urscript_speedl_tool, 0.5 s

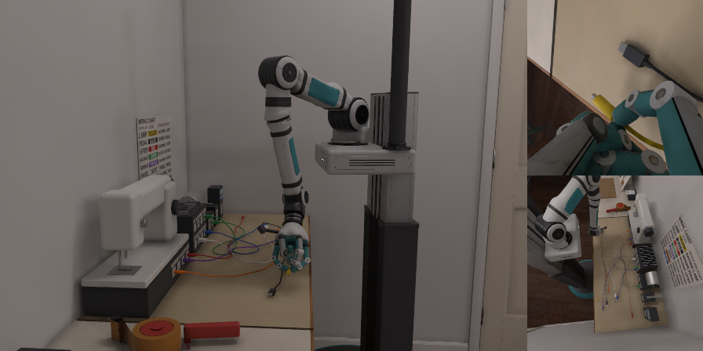R 74 496 1332, -12 74 -66, 69 54 48, 24, tips 0 25 113, 9 -2 133, -15 -19 79, -5 9 134, -27 -8 147. Base. Camera 561, 0 15 99, 100 0 0

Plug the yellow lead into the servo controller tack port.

speedl(in_tool([0.185, 0.050, -0.152, 0.25, 0.35, 0.50]), a=5)
rq_move(218)
set_thumb([0.000, 0.000, 0.000])
set_index([0.000, 0.000, 0.000])
set_middle([0.000, 0.000, 0.000])
set_ring([0.000, 0.000, 0.000])
set_little([0.000, 0.000, 0.000])
set_base([0.000, 0.000, 0.000])
